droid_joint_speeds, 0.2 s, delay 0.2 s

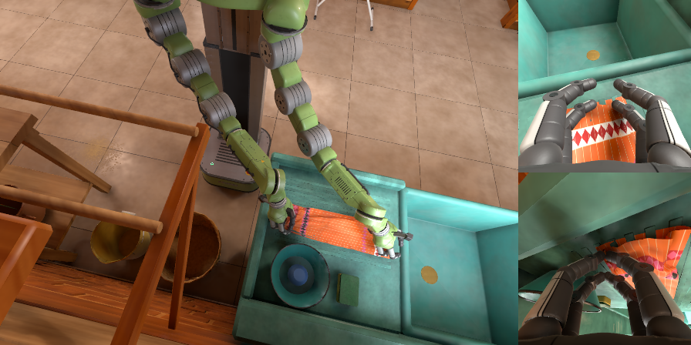R joints -48 66 -4 33 159 79 49, 582 358 29, 31 36 -88, -89 43 -13, 0, tips 19 -6 148, 18 8 148, -18 5 148, -18 -5 148. L joints 42 44 14 39 133 71 -71, 566 766 29, 18 69 -70, 97 -26 0, 24, tips 18 20 147, 18 -20 147, -18 -20 147, -18 19 147. Torso joints 590. Camera 790 251 938, -40 -4 -91, -21 98 6

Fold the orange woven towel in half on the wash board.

[0.01, 0.08, -0.05, -0.10, 0.03, -0.06, 0.01, 1.00, 0.000, 0.000, 0.000, 0.000, 0.000, 0.000, 0.000, 0.000, 0.000, 0.000, 0.000, 0.000, -0.01, 0.00, 0.01, 0.00, -0.01, 0.02, 0.00, 0.81, 0.000, 0.000, 0.000, 0.000, 0.000, 0.000, 0.000, 0.000, 0.000, 0.000, 0.000, 0.000, 0.000]
